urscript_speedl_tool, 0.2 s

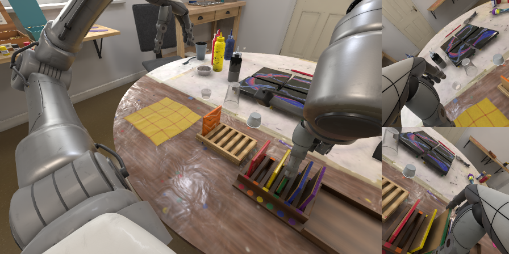R 225 288 237, 0 100 0, 71 0 70, 58, tips 11 2 134, 17 104 137, 7 48 68, -11 47 60. L -46 152 552, 0 100 0, -74 0 -67, 104, tips 9 10 133, 25 -112 135, 7 -113 135, -11 -113 131. Base. Head 48 40. Camera 414, 0 65 76, 100 0 0

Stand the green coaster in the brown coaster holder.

speedl(in_tool([-0.001, 0.000, 0.015, 0.00, 0.00, 0.00]), a=5) # right
rq_move(150) # right
set_thumb([0.000, 0.000, 0.000]) # right
set_index([0.000, 0.000, 0.000]) # right
set_middle([0.000, 0.000, 0.000]) # right
set_ring([0.000, 0.000, 0.000]) # right
speedl(in_tool([0.000, 0.000, 0.000, 0.00, 0.00, 0.00]), a=5) # left
rq_move(0) # left
set_thumb([0.000, 0.000, 0.000]) # left
set_index([0.000, 0.000, 0.000]) # left
set_middle([0.000, 0.000, 0.000]) # left
set_ring([0.000, 0.000, 0.000]) # left
set_base([0.000, 0.000, 0.00])
set_head([0.00, 0.00])
